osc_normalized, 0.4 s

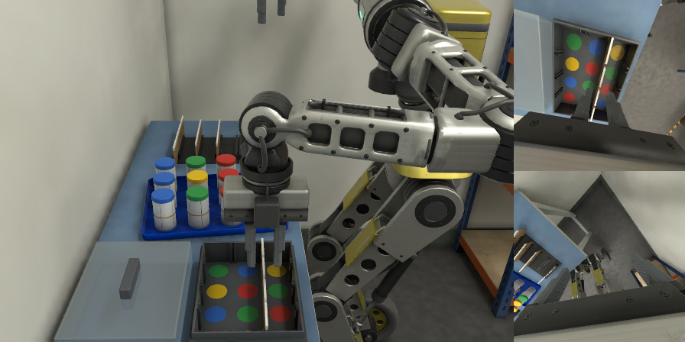R 331 -304 268, 0 0 -100, -34 -94 0, 110. L 250 512 90, -1 4 -100, -99 -16 0, 26. Base. Camera 191 1054 533, 11 -87 -48, -99 -13 1

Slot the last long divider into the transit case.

[0.000, 0.000, 0.000, 0.000, 0.000, 0.000, -1.00, 0.193, -0.346, 0.152, -0.024, -0.013, 0.001, 0.52, 0.000, 0.000, 0.000]
